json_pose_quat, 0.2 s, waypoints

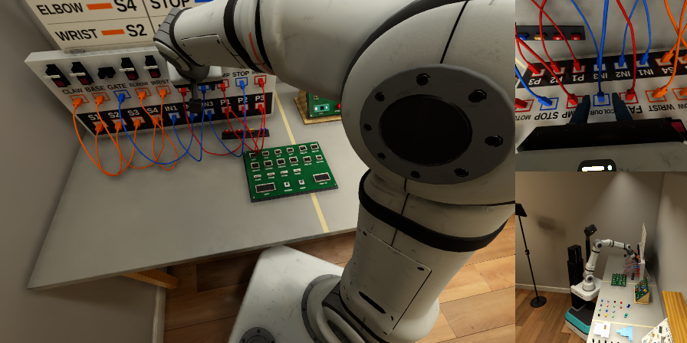R 412 495 157, 53 32 -78, -52 85 0, 40. Base. Head 21 56. Camera -10 175 498, 52 20 -83, 36 -93 0
{"arm": {"position": [0.412, 0.495, 0.157], "rotation": [0.317, -0.255, 0.909, 0.088], "gripper": 0.040}, "base": [0.000, 0.000, 0.000], "head": [0.365, 0.976]}

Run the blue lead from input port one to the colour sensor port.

{"arm": {"position": [0.404, 0.491, 0.163]}, "head": [0.364, 0.976]}
